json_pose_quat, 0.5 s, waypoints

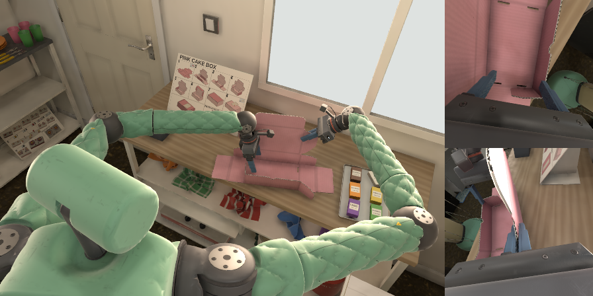R 823 -501 168, 7 77 -64, 100 -8 0, 3. L 745 -310 91, -3 -26 -97, -99 16 -1, 90. Base. Camera -230 -281 1136, 70 8 -71, 10 -99 -1
{"right": {"position": [0.823, -0.501, 0.168], "rotation": [0.288, -0.666, -0.612, -0.314], "gripper": 0.003}, "left": {"position": [0.745, -0.310, 0.091], "rotation": [0.097, 0.643, -0.754, 0.087], "gripper": 0.090}, "base": [0.000, 0.000, 0.000]}

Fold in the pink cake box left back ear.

{"right": {"position": [0.823, -0.499, 0.160], "rotation": [0.294, -0.666, -0.613, -0.308], "gripper": 0.000}, "left": {"position": [0.749, -0.219, 0.112], "rotation": [0.198, 0.787, -0.569, 0.134], "gripper": 0.034}}
